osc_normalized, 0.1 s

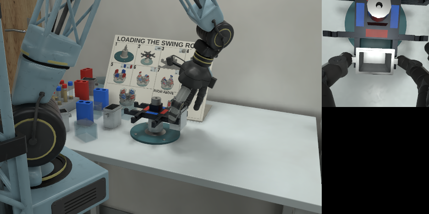R 560 -13 101, -9 32 -94, 95 30 1, 79, tips 0 -53 176, 30 94 176, 0 49 178, -30 95 176. Base. Camera -278 -663 514, 70 61 -36, 67 -74 3

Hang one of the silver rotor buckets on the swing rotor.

[0.001, -0.003, -0.015, 0.000, 0.000, 0.000, 0.16, 0.000, 0.000, 0.000, 0.000, 0.000, 0.000, 0.000, 0.000, 0.000, 0.000, 0.000, 0.000, 0.000, 0.000, 0.000]
